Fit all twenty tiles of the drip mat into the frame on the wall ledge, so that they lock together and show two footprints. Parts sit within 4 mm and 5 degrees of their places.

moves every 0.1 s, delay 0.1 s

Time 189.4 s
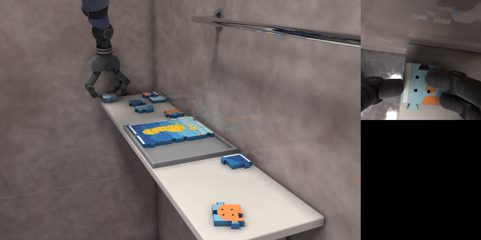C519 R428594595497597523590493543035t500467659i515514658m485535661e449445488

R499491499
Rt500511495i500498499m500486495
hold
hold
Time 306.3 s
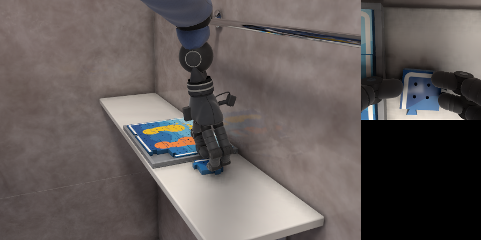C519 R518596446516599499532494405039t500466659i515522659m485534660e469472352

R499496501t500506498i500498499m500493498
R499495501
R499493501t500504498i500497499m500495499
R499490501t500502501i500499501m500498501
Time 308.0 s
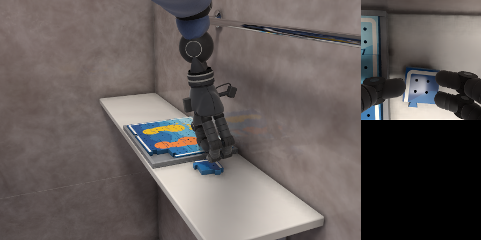C519 R519591446516599499532494405042t500467661i515531663m485531663e469470352

hold
hold
R499498500500502500500
R498499499500504500500
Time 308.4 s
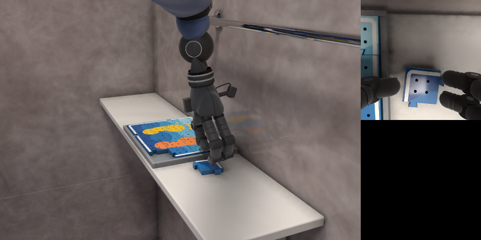C519 R519591446516599499532494405052t500462662i515536664m485536664e469470352

R498499498500504500500
R498499498500503500500
R498499499
hold
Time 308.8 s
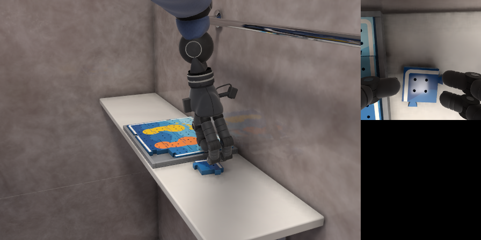C519 R518591445516599499527494404052t500462662i515536664m485536664e468470352

hold
hold
R499502501499501499500
R499506501e502501503
R499508501
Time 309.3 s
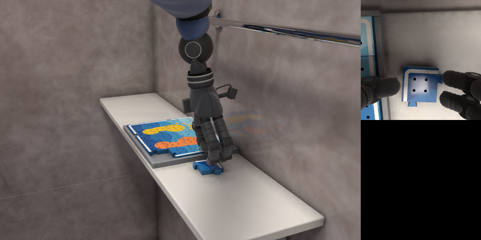C519 R518592445516599498526494404052t500462662i515536664m485536664e469471352

R499508501
R498507501
R499505500
R499502500
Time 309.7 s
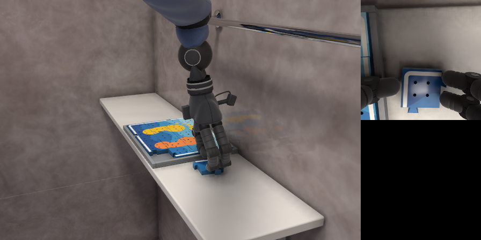C519 R518596446516599498526493404052t500462662i515536664m485536664e470472353

hold
hold
Rt500509497i500492496m500492496
Rt500512497i500488496m500489496
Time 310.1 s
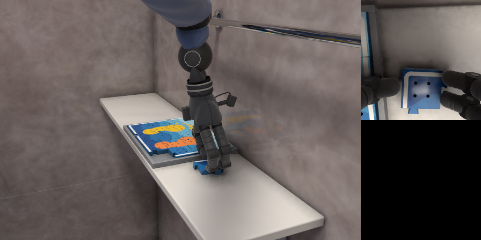C519 R518596446516599499526494404051t500462661i515536664m485536664e469472353

Ri500489497m500489497
Rt500497500i500490499m500502500
Rt500498500i500500499m500500499
Rt500499500m500498499
